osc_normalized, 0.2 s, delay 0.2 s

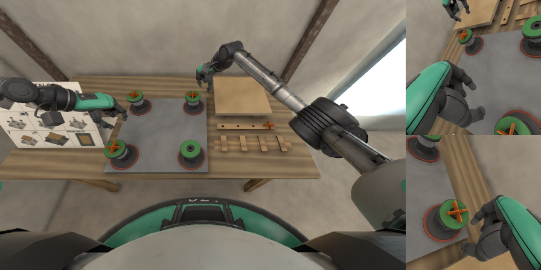R 623 -8 154, 1 0 -100, 71 71 0, 20, tips 15 22 125, 15 72 125, 6 43 74, -10 40 66, -21 39 59. L 388 304 195, 0 0 -100, -71 70 0, 21, tips 15 -22 124, 15 -72 125, 6 -43 74, -10 -40 66, -21 -39 60. Base. Head 0 55. Camera 96 0 579, 53 0 -85, 0 -100 0

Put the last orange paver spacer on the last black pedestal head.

[-0.081, -0.232, -0.027, 0.000, 0.000, 0.000, 0.57, 0.000, 0.000, 0.000, 0.000, 0.000, 0.000, 0.000, 0.000, 0.000, 0.000, 0.000, 0.000, 0.000, 0.000, 0.000, 0.000, 0.000, 0.000, 0.000, 0.000, 0.000, 0.57, 0.000, 0.000, 0.000, 0.000, 0.000, 0.000, 0.000, 0.000, 0.000, 0.000, 0.000, 0.000, 0.000, 0.000, 0.000, 0.000, 0.000, 0.000, 0.000, 0.000]
